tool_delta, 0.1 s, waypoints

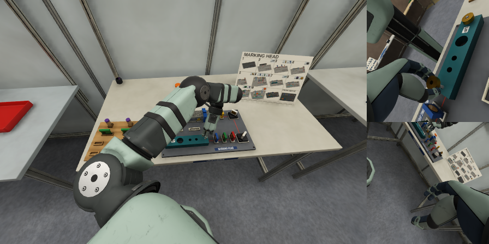R 541 471 -182, 0 100 0, -26 0 97, 51, tips 12 8 104, 20 71 105, 5 71 105, -8 34 56. L 114 563 373, -2 100 -1, 35 2 94, 21, tips 13 -22 104, 21 -56 105, 6 -55 105, -8 -36 47. Base. Head 40 52. Camera 654, 0 78 62, 100 0 0

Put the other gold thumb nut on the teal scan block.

R500500500500500500499t500499500i500500500m500500500r500500500 L495495505500499489485t501484495i498509497m499505498r500500500 B501500500 E498500
